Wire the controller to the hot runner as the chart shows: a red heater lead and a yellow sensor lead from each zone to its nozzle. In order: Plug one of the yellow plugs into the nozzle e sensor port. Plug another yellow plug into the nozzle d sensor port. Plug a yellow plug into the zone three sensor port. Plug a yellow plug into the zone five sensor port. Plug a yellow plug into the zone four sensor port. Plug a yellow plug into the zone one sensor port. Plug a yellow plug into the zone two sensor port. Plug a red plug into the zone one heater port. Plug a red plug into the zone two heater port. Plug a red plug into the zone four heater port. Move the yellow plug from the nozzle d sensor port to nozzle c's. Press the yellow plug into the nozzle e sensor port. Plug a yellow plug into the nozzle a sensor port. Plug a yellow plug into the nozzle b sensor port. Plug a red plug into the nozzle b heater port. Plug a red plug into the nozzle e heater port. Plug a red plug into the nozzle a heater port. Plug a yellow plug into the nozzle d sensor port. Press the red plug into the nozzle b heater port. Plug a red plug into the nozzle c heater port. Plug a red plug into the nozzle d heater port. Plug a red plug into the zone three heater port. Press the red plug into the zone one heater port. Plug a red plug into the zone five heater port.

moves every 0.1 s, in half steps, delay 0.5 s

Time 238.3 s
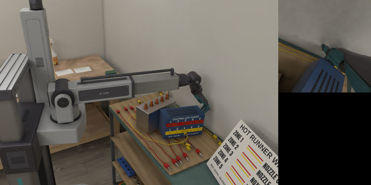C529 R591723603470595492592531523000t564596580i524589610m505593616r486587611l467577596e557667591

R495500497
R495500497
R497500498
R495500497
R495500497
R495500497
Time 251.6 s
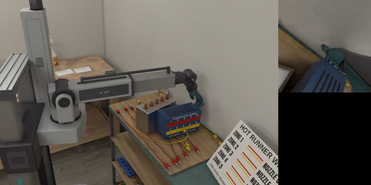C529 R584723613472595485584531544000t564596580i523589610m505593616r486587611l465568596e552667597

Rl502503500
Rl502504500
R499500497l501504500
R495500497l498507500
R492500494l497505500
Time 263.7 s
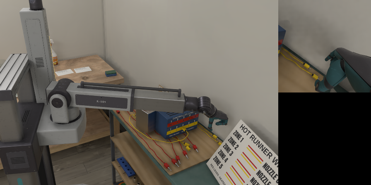C529 R614725564511599506587488547041t515508622i516591621m506536587r491532578l482532571e562678546

R517534497t500505500i499494500
R515534496t500506500i499495500
R511528498t500507500i500496500
R508520498t500503500i500497500
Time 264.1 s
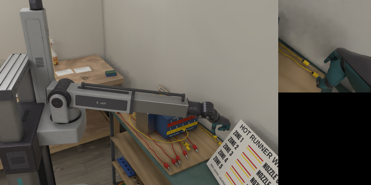C529 R618733562509599505587489547028t515515622i516580623m506536587r491532578l482532571e566684545

R506510499t500504500
Rt500504499i500494499m500500499r500500499
Rt500503500i500501500m500501500
Ri500501500m500501500
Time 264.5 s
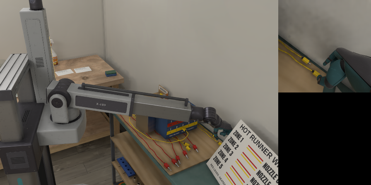C529 R621740562509599505587490547018t515521622i515571623m506536587r491532578l482532571e570690544

R500500500m500500501
R500504500
R501510498
R501516498
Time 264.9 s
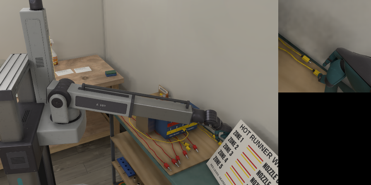C529 R623743561509599505587490547010t515526622i515567623m506536587r491532578l482532571e571693544

R501522498
R501526498
R501524498
R501520498
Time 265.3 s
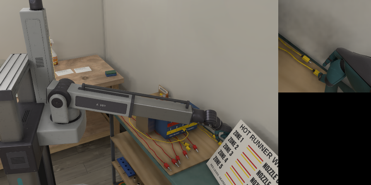C529 R622743562509599505587490547010t515528622i515567623m506537587r492532578l482532571e571693544

R501514498
hold
R500502500
hold
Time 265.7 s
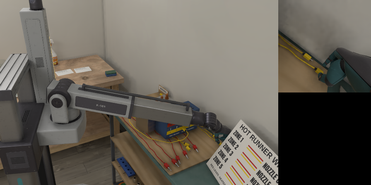C529 R623748561509599505588490547010t515527622i515567623m506536587r492532578l482532571e571697544

hold
hold
hold
Rt500504500i500498500
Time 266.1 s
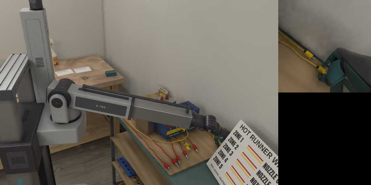C529 R623751561509599505587490547010t515527622i515567623m506536587r492532578l482532571e571700544

Rt499506500i500497500
Ri500497500
Rt500505500i501496500
Rt500505500i500496500
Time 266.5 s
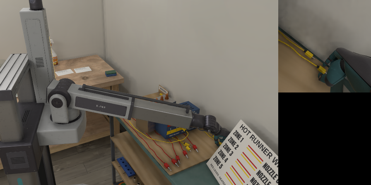C529 R623751561509599505587490547010t515527622i515567623m506536587r492532578l482532571e571700544

Ri500495499
Rt500505500i501495499
Rt501508497i501493498m500500499
Rt503524488i504477492m500499496r500499496l501500497
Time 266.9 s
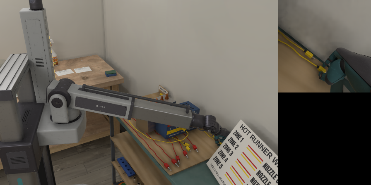C529 R623751561509599505587490547003t515532622i515565623m506536587r492532578l482532571e571700544

Rt506537476i507463481m500498496l502499496
Rt507540473i509458477m500498496r500499496
Rt507538474m500498496r500499496l502500496
Rm500498496r500499496l502499496
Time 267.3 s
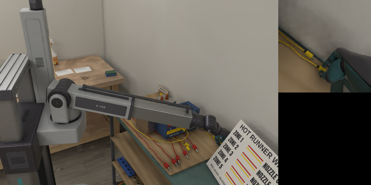C529 R623751561509599505587490547000t515536623i516561622m506536587r492532578l482532571e571700544

Rt507536475i509457475m501498496r500499496
Rt507535476m501499496r500499496l501499496
R499494497499504502500
R498486496499508502500t507536476m500499496r500499496l501500497
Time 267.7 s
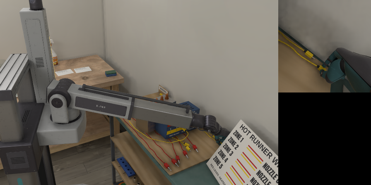C529 R623751561509599505587490547000t515539621i517560622m506535584r492531575l482531567e571700544

R497482498499514502500m500499496r500499496l500500498
R495482497499520504500
R493484493499526504500m500499496r500500496l500501498
R490488493499530504500m500499496
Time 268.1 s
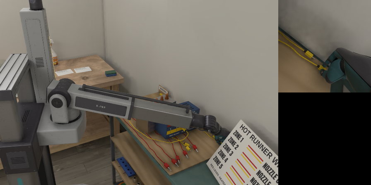C529 R623751561509599505587490547000t515540620i516561622m507534581r492529571l483530562e571700544

R490494493499534504500
R491496492498536506500m500499496r500500497
R490496493498534506500
R487496494498534506500
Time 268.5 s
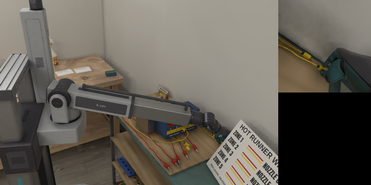C529 R622748561508600504591491540000t515540621i516560622m507534577r492528567l483530559e569696546

R487498494498536506500
R488498492498536506500
R490498493499534504500
R489498495501534503500
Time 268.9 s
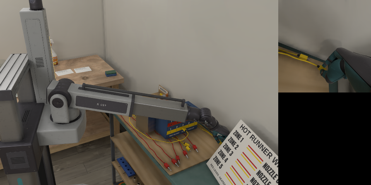C529 R619746559504600502599495513000t515540621i516560622m507533573r492529565l483531557e566694551

R487498494502534501500
R486496493502534501500
R485498494501536503500
R485498497502536501500
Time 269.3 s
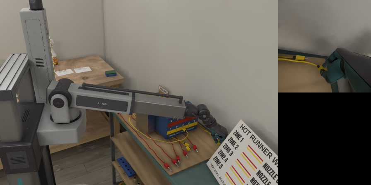C529 R617746557501600501599499490000t515540621i516560622m507532571r492528564l483531557e564692556

R485498497503534502500
R486498495503534502500
R488500497502534501500t508536477m500500499l501500500
R487500498501536503500
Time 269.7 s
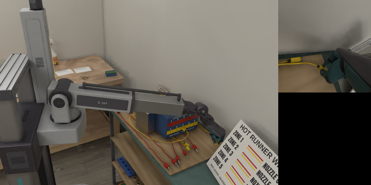C529 R614745556500600502593501464000t514540621i516560622m507532571r492528564l483531557e562691561

R486500500502536504500
R487500501503534502500
R488502499503534499500
R488502499503534499500
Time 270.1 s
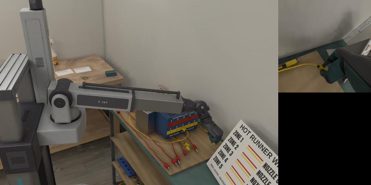C529 R610745555499600505578504438000t514540621i516560622m507532571r492528564l483531557e562690565

R487502501502536501500
R486502503502536501500
R484502502503536499500
R484502502503534499500
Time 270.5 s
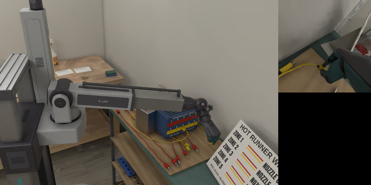C529 R607745555500600507559506419000t515540621i516560622m507532570r493528563l483531556e563690570

R486502503502534501500
R487504505502534501500
R488504507503534499500
R489504509503536499500
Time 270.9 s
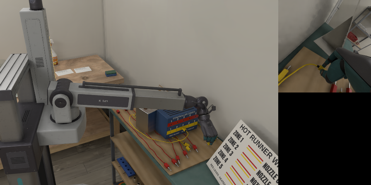C529 R604745556503600508535507407000t515540621i516560622m507532570r493528563l483531556e565690573

R489504509503536499500
R488504511502534501500
R488504514502534501500
R487506515502534501500
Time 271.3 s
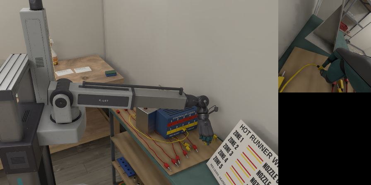C529 R601745556505599509513508401000t515540621i516560622m507532570r493528563l483531556e567690576

R486506517502536504500
R488506518502536504500t508535477i509457475
R489508517501534503500
R490512515501532503500
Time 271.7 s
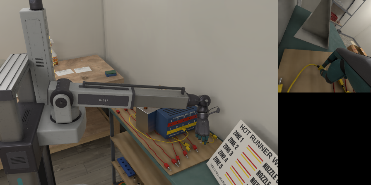C529 R598746559509599509482510402000t515540621i516560622m507532570r493528563l483531556e570691579

R492514512502524501500
R496514507
R498510503
R500504500
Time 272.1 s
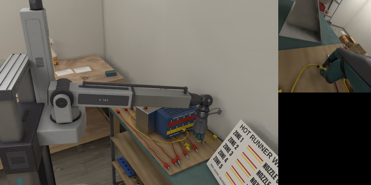C529 R595748563510599507457511411000t515540621i516560622m507532570r493528563l483531556e574692582

hold
hold
R501502498500502500500
hold
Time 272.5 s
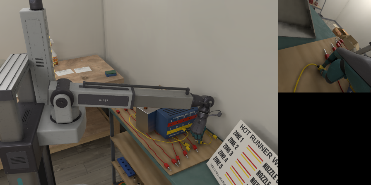C529 R593751566511599506442511419000t515540621i516560622m507532570r493528563l483531556e576694583

R500500500
hold
hold
hold
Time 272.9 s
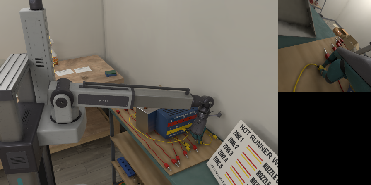C529 R593751566511599506442511419000t515540621i516560622m507532570r493528563l483531556e576695583

Rt507530483i508462480
Rt503514494i503483494r500500499
Rt499500500i500501500r500500501
Rt500500499r499500500
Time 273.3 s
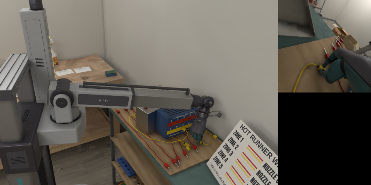C529 R593751566511599506441511420000t515540621i516560622m507532570r493528563l483531556e577695583

Rt500500499i499501500r500500499
Ri499500500r500500499
Rt500499499i499502500
Rt500494500i499506501m500500503r500500503l500500502
